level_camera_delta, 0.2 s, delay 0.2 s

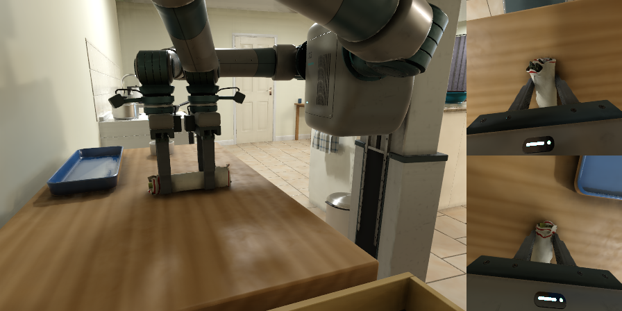R -163 218 609, 0 100 0, -30 0 95, 45. L -69 219 640, 0 100 0, 30 0 -95, 55. Base. Camera 235, 0 24 97, 100 2 0

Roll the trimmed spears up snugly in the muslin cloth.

R501496500500500500499 L499496500500500500499 B500500500
